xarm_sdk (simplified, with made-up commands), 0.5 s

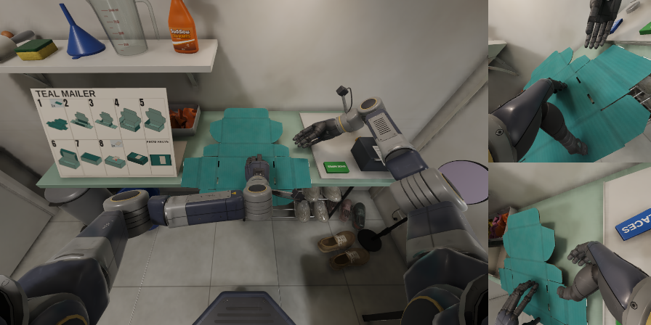R 643 -210 76, -36 83 -43, 82 5 -58, 62, tips 15 9 124, 21 86 125, 4 85 126, -12 86 122, -28 88 110. L 511 -61 11, 34 -2 -94, -94 7 -34, 96, tips 15 23 117, 21 -116 120, 4 -118 119, -13 -118 115, -28 -115 95. Base. Head 0 49. Camera 112 -1 562, 66 0 -75, 0 -100 0
right.set_servo_cartesian([643.0, -210.0, 76.4, -126.6, -44.1, 50.6])
right.set_gripper_position(550)
right.move_thumb(15.0, 8.6, 124.2)
right.move_index(21.0, 86.0, 125.5)
right.move_middle(4.1, 85.4, 125.7)
right.move_ring(-12.4, 86.1, 121.8)
right.move_little(-27.6, 87.7, 109.6)
left.set_servo_cartesian([511.0, -60.6, 11.4, -160.0, 0.1, -94.1])
left.set_gripper_position(850)
left.move_thumb(14.7, 23.2, 116.7)
left.move_index(20.7, -115.8, 119.7)
left.move_middle(4.0, -117.8, 118.8)
left.move_ring(-12.6, -118.0, 115.0)
left.move_little(-28.3, -114.5, 94.5)
base.move(0.0, 0.0, 0.0)
head.move(0.0, 48.8)

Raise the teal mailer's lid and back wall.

right.set_servo_cartesian([653.3, -201.7, 70.7, -104.3, -38.3, 22.4])
right.set_gripper_position(552)
right.move_thumb(15.1, 7.6, 125.0)
right.move_index(21.0, 85.8, 125.5)
right.move_middle(4.1, 85.6, 125.8)
right.move_ring(-12.4, 86.5, 121.7)
right.move_little(-27.5, 87.7, 109.6)
left.set_servo_cartesian([511.3, -60.5, 10.5, -160.0, 0.2, -94.1])
left.move_thumb(16.6, 23.3, 116.3)
left.move_index(21.6, -118.8, 116.7)
left.move_middle(4.0, -117.6, 118.9)
left.move_ring(-12.6, -118.3, 115.2)
left.move_little(-28.3, -115.0, 95.0)
base.move(-0.2, 0.0, 0.0)
